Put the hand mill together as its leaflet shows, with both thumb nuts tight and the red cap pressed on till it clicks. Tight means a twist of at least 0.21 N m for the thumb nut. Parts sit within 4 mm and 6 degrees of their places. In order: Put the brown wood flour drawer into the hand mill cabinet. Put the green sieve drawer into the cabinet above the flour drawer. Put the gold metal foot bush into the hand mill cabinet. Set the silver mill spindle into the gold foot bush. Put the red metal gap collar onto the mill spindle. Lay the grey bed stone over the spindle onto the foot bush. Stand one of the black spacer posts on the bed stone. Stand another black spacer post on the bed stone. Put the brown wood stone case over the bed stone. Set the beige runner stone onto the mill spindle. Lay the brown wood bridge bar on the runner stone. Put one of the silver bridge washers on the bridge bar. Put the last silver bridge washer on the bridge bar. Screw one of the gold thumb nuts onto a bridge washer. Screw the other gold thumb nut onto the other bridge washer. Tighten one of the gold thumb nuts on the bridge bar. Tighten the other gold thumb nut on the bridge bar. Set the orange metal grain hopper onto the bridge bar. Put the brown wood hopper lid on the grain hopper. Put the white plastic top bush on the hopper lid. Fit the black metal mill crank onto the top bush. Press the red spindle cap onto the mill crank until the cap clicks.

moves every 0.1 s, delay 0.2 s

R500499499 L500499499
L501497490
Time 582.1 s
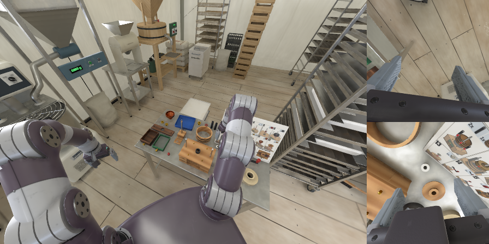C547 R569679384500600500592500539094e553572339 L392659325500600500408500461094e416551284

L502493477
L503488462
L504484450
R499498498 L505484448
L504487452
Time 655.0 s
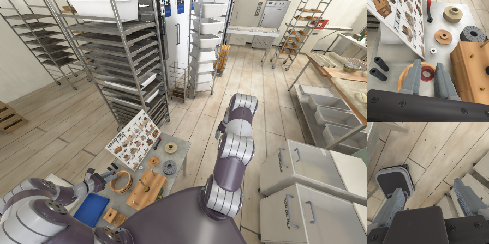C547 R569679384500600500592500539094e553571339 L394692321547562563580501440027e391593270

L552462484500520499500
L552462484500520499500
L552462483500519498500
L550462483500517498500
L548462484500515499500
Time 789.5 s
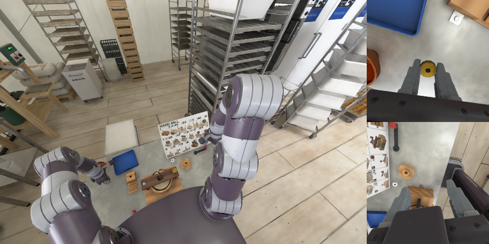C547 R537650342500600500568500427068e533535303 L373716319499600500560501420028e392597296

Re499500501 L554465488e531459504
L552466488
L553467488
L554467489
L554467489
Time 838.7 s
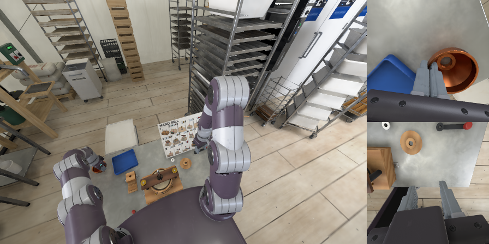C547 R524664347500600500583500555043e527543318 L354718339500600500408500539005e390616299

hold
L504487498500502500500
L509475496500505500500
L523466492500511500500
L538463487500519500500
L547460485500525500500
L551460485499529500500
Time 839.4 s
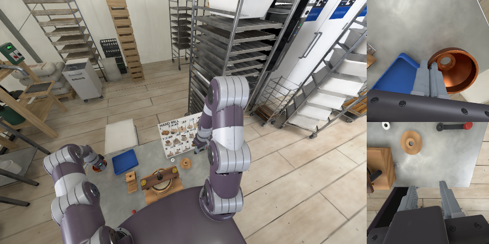C547 R524664347500600500583500555043e527543318 L363706336500600501415499553005e393596300

L552460484499533499500
L552461484499536499500
L550462485499537499500
L549464486499537500500
L548465485499538500500
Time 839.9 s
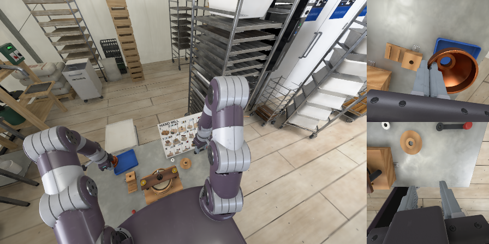C547 R524664347500600500583500555043e527543318 L389686328500600501461499592005e408568297

L548465485500538499500
L548465484500537499500
L548465484499537499500
L547463484499538499500
L548462484500538499500
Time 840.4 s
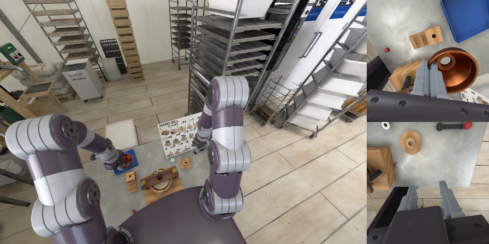C547 R524664348500600500583500555043e527543318 L414668321499600500527500596005e426550288

L550462485500536499500
L552461485500535499500
L552463485500531499500
L549466485500528499500
L539474487499521499500
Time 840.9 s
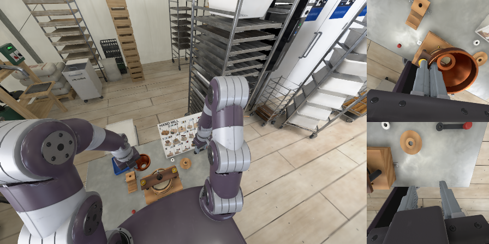C547 R524664348500600500583500555043e526543318 L438650314499600501577500564005e439538274

L529484491499514499500
L516502494500508499500
L507519496500505499500
L501530497500503499500
L499533498
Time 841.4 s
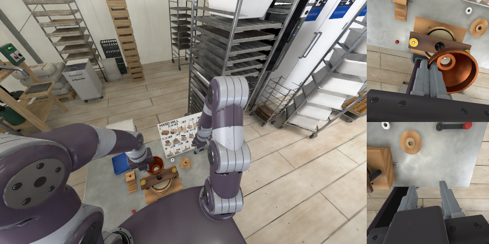C547 R524664348500600500583500555043e526544319 L454644309499600500592501540005e446534263

L500534499
L501534500
L501531500
L500525499e503516520
L500515498e501511510
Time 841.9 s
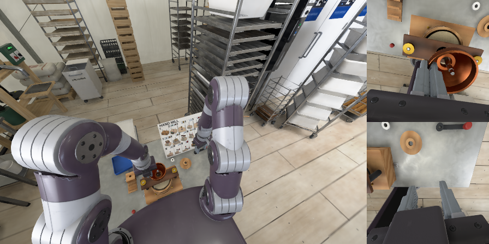C547 R524664348500600500583500555043e526543318 L454664309500600500593501538005e450543281

hold
hold
hold
hold
hold
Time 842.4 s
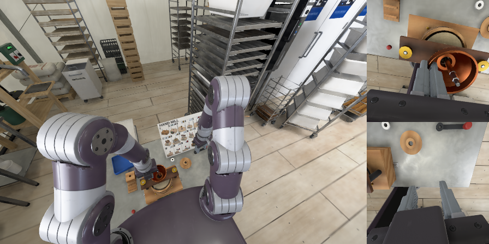C547 R524663348500600500583500555043e526543317 L454667309500600500593500538005e450545284

L500499500
L499500500
L499502500
L499504499
L499504499
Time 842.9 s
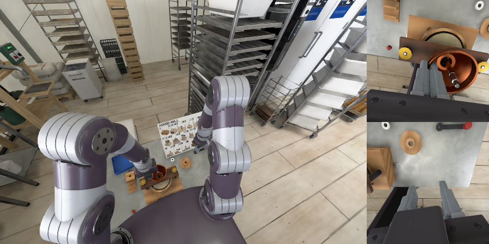C547 R524663348500600500583500555043e526543317 L454667310500600500593500538005e450545285

L499504500
L499504500
L499504499
L500504499
L501504499
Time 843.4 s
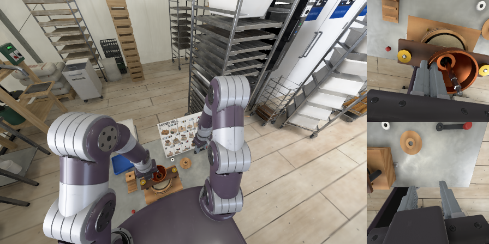C547 R524663348500600500583500555043e526543317 L453670310500600500593500538005e450547287

L501504498
L500505498
L500504498500500499500
L500499499
hold
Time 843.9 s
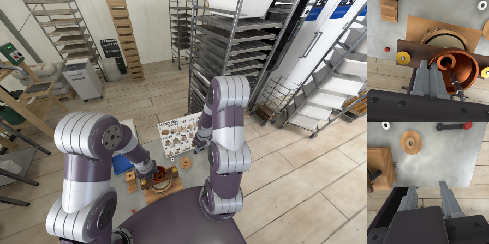C547 R524663348500600500583500555043e527543318 L454672310500600500593500538005e451548289

hold
L501499498
hold
hold
R494513500500500500513 L501499499500500500515
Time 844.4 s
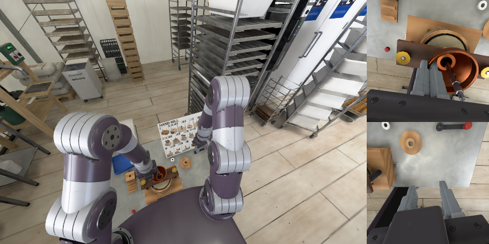C547 R524663348500600500583500555043e527543317 L454672310500600500593500538005e451548289

R488528502500499500500 L501497499500500500513
R482541505 L500488499
R478549506500498500500 L497480499500498500500
R476553506501498500500 L490482496500492500500
R476553506501498501500 L481490493500484499500
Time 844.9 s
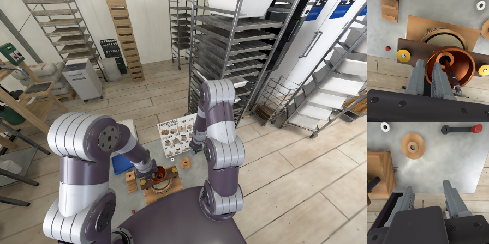C547 R518677350500600499583500556056e522550327 L454669310500600500592500538018e450547287

R476552506501498501500 L471495490500474500500
R476552505501498500500 L465497488500466500500
R479549504501498500500 L463497488500462500500
R482545503 L462498488499459500500
R488534503 L463498489499458501500
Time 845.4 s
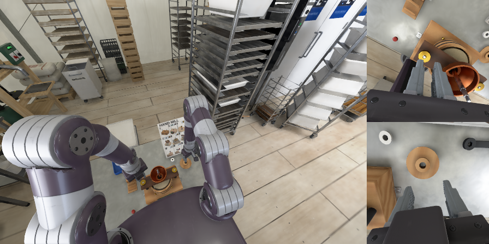C547 R505708353500600499580501560056e508581345 L439664305501600501562499578018e440542280

R494523503501499501500 L465498490499458501500
R498513501 L465497489500457501500
R499504500 L464497488500458501500
L463498487499458501500e482503488
L462499488499458501500e482504489
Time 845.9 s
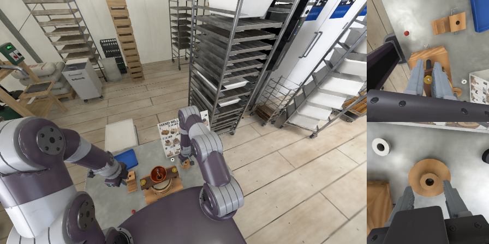C547 R502719354500600499580500561056e504593347 L420663300501600501489499599018e428541275

L459498488499461501500
L457498488499466501500
L463498489499479501500
L473499491499492501500
L485499495500498502500
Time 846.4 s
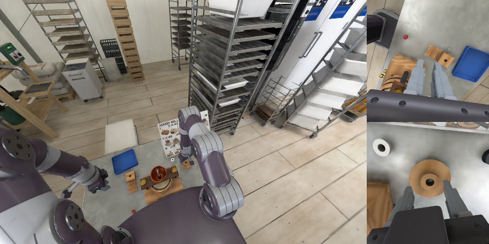C547 R502719354500600500580500561056e505592347 L399663294502600500433501574018e418543270

hold
hold
hold
R502508501500500500500 L500499499e495497506
R503516502 L500499499
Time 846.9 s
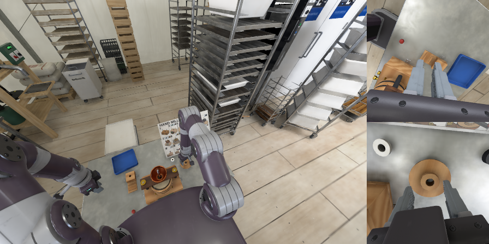C547 R502719354500600500580500561056e505592347 L395663293500600500432500573018e416543270

R502518502
R501515500
R501507499 L501498499500500500500
hold
hold
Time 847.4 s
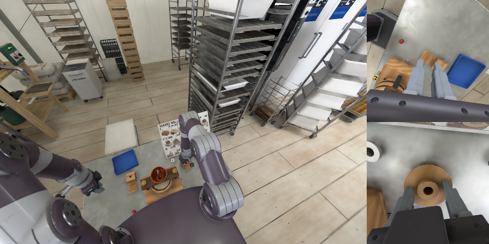C547 R503729355500600499580500560056e505601348 L395665293500600500432500573018e415544271

R500500499500500500460
R500500499500500500460
R500499499500500500461
hold
R501499500
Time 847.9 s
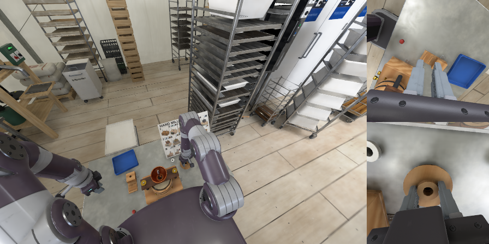C547 R503729355500600499580500560039e505602348 L395665293500600500432500573018e415544271

hold
hold
hold
R500482499
R499463499e503466490 Le500500501
R498447498e504451482
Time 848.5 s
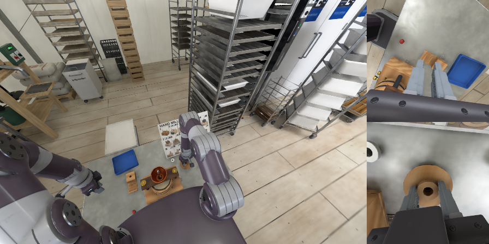C547 R503726355500600500580500560039e505600348 L395664293500600500432500573018e415544271

R496438495500500500500
R491436489
R485438484
R480441479
R477444475
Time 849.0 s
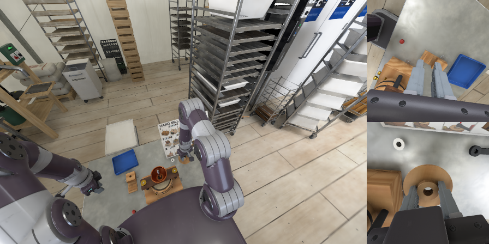C547 R498695352500600501580499560039e505570335 L395664293500600500432500573018e415544271

R473447470
R470449466
R469451464
R470453464
R469454463
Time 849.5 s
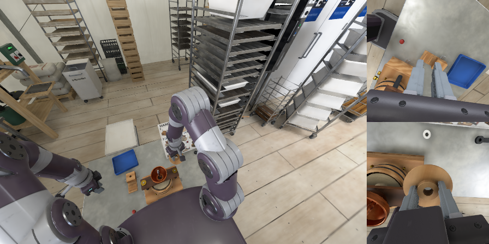C547 R484668336500600501580499560039e503548311 L395664293500600500432500573018e415544271

R468456462
R469463463
R472473466
R478489474
R485505483
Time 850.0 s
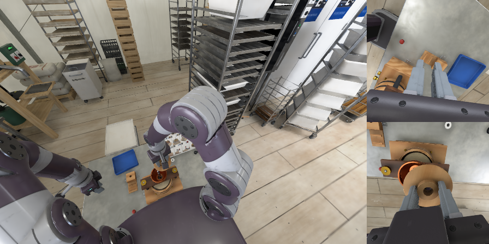C547 R468647318500600501580499560039e506538292 L395664294500600500432500573018e415544271

R492517491
R497522496
R501516498
hold
hold
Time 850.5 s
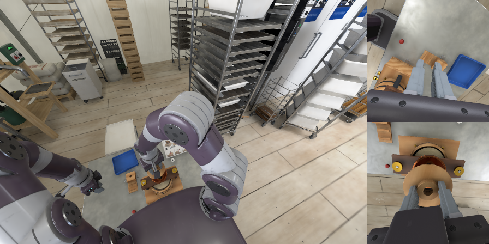C547 R463655313500600500580500561039e500541293 L395664293500600500432500573018e415544271

hold
hold
hold
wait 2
R502500499
R504501500
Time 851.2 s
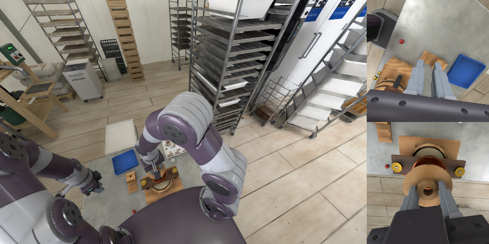C547 R463655313500600500580500560039e500541293 L395664293500600500432500573018e415544271

R505501500
R504500499
R503501499
R502503499
R502504499
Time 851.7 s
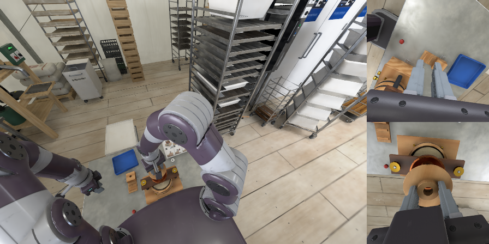C547 R464655313500600500580500560039e500541293 L395664294500600500432500573018e415544271

R501504499
R501504499
R501504500
R501504500
R501505499
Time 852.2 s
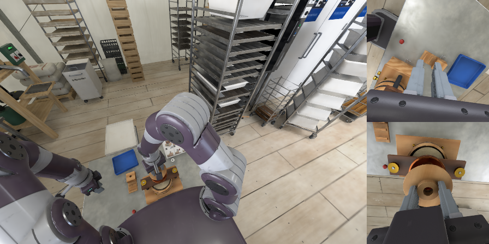C547 R465658313500600500580500560039e498543294 L395664294500600500432500573018e415544271

R501504499
R501504500
R501504500
R501504499
R500503499
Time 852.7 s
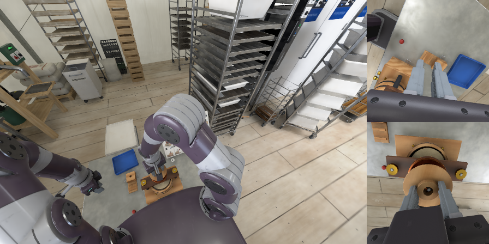C547 R464661313500600500580500560039e496544296 L395664294500600500432500573018e415544271

R500503500
R501504500
R501504500
R501504500
R500503500
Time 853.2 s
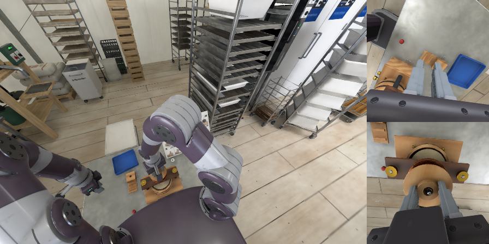C547 R464663314500600500580500560039e494545297 L395664294500600500432500573018e415544271

R501504499
R501504499
R501505500
R501505500
R501505500
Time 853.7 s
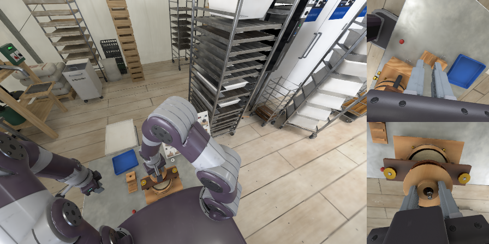C547 R464666314500600500580500560039e492547298 L395664294500600500432500573018e415544271

R501504500
R501504499
R502505498
R502506499
R501505499
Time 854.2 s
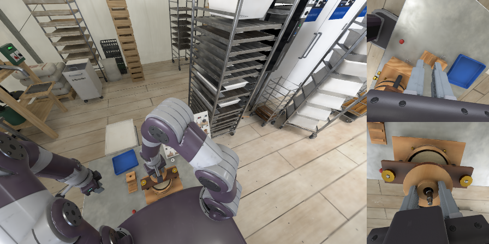C547 R464669314500600500580500560039e491549299 L395664293500600500432500573018e415544271

R501502499
R501499500
hold
R501499499
hold
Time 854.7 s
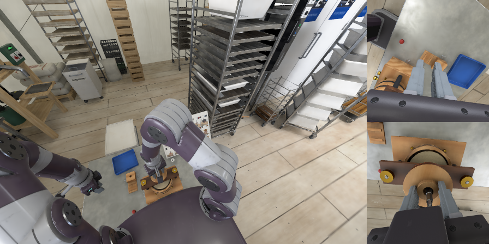C547 R464670314500600500580500560039e490550299 L395664293500600500432500573018e415544271

hold
hold
R501499500500500500517
hold
R501500499
hold
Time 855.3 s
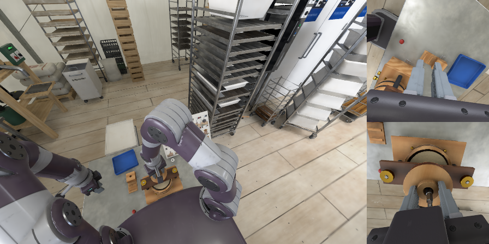C547 R464670314500600500580500560056e490550299 L395664294500600500432500573018e415544271

hold
R502490499
R502476499
R502468499
R502469499
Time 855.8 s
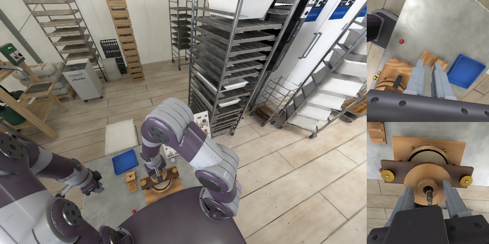C547 R464665314500600500580500560056e493547297 L396664293500600500432500573018e415544271

R503479505
R505492515
R509503529
R513509543
R516513553
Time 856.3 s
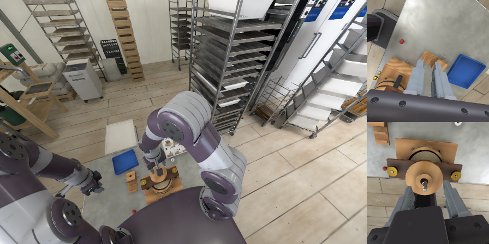C547 R466657320500600500580500560056e499543298 L395664294500600500432500573018e415544272

R518516558
R519521558
R517525555501501500488
R515530547
R511534536
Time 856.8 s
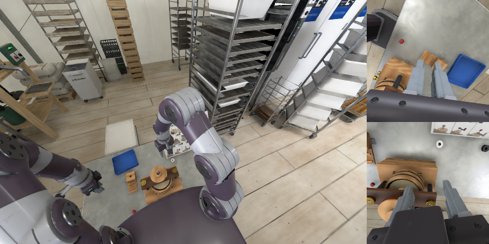C547 R474667349500600498580501560056e499553318 L395664293500600500432500573018e415544271

R507540524
R504547513
R502555506
R500561502
R500561500
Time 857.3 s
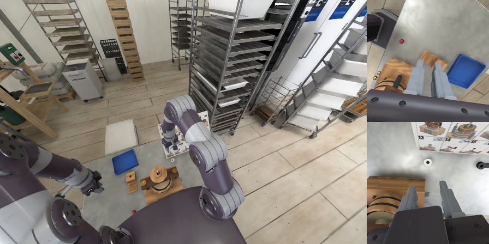C547 R477691361500600498580501560044e495572333 L395664293500600500432500573018e415544271

R499558498
R500547497
R500535497
R500520498
hold
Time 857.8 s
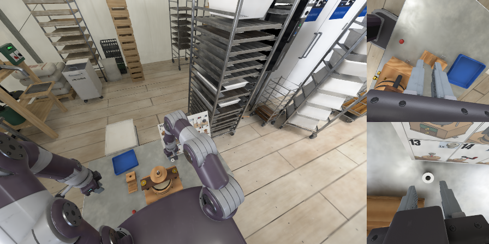C547 R477716361501600499580500560044e491593339 L396664293500600500432500573018e415544271

R501501499
hold
hold
R501505500
R501514501
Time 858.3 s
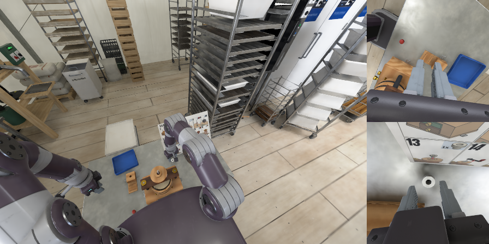C547 R477720361500600499580500560044e490598340 L396664293500600500432500573018e415544271

R501518502
R500517501501500500500
R500511500
hold
R501500499
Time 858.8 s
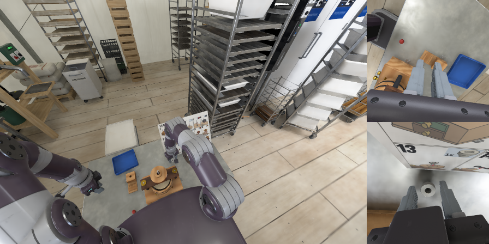C547 R477728361500600500580500560044e489605340 L396664293500600500432500573018e415544271

R501499499500500500460
R501499499500500500460
R500499500500500501461
hold
R501499500500500500500
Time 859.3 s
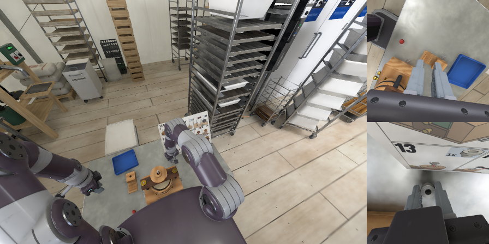C547 R477728361500600500580500560026e490605341 L396664293500600500432500573018e415544271

R501499499
hold
hold
R501496500
R501483500
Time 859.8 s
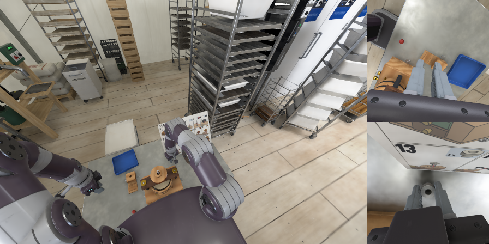C547 R477728361500600500580500560027e490605341 L396664293500600500432500573018e415544271

R500466500
R500449498
R501439496
R500436493
R499435490
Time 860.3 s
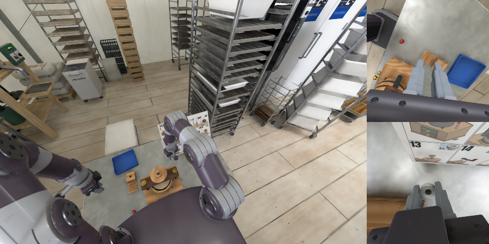C547 R476712361499600501580500560027e491593339 L396664293500600500432500573018e415544271

R497436484
R495438478
R493443469
R492447462
R490454454
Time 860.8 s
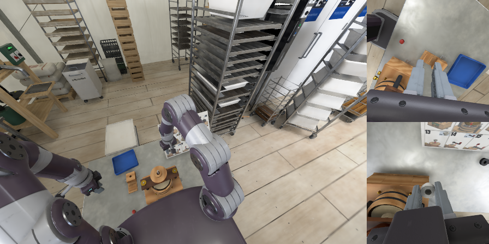C547 R474676351500600501580500560026e496559321 L395664293500600500432500573018e415544271

R488460449
R486464445
R485468444
R488475450
R491483459
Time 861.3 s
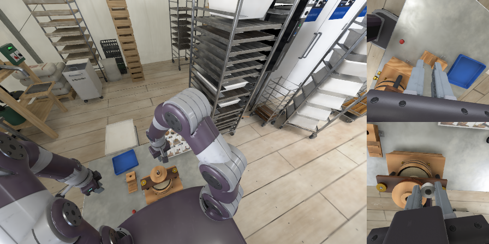C547 R467655326500600501580499560026e501543299 L395664293500600500432500573018e415544271

R494497474
R496507486
R499508494
hold
hold
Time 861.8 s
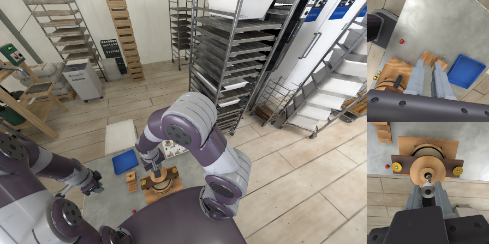C547 R463653313500600500580500560026e501541293 L395664294500600500432500573018e415544271

hold
hold
hold
R502501500
R502502501
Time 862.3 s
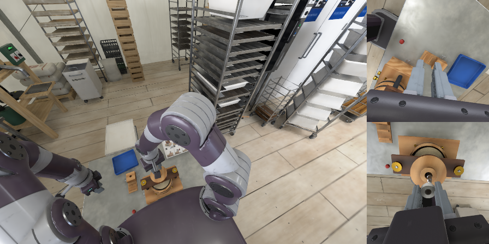C547 R464653313500600500580500560026e501541293 L395664294500600500432500573018e415544271

R503502502
R504501501
R503503500
R502505500
R501505500
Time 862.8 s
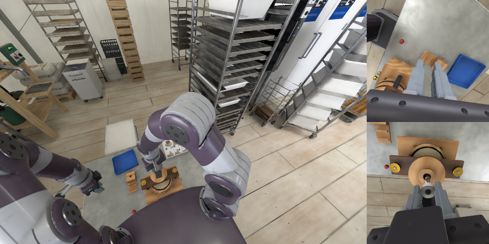C547 R465655314500600500580500560026e500542293 L395664294500600500432500573018e415544271

R500505499
R500505499
R501505499
R502505499
R502505500
